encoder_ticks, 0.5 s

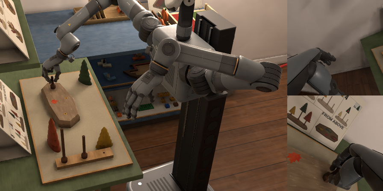R joints 86 104 -106 107 -109 36 -129, 524 -406 101, 1 1 -100, 96 -27 0, 9, tips 17 31 124, 24 56 125, 6 56 125, -13 40 67. L joints 67 130 -29 140 109 -76 59, 416 315 417, 0 0 -100, -96 -28 0, 96, tips 17 13 122, 29 -106 123, 6 -107 125, -18 -107 121. Torso joints 627. Camera 964 1304 1297, -40 -70 -59, -89 46 5
3022,3229,841,3265,803,2455,584,9,17,31,124,24,56,125,6,56,125,-13,40,67,2805,3524,1716,3638,3288,1189,2719,96,17,13,122,29,-106,123,6,-107,125,-18,-107,121,627

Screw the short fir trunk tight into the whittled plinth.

3066,3170,835,3293,683,2662,945,0,19,52,116,23,44,120,6,46,120,-13,40,64,2806,3526,1715,3639,3289,1190,2718,96,17,13,122,29,-106,123,6,-107,125,-18,-107,121,627
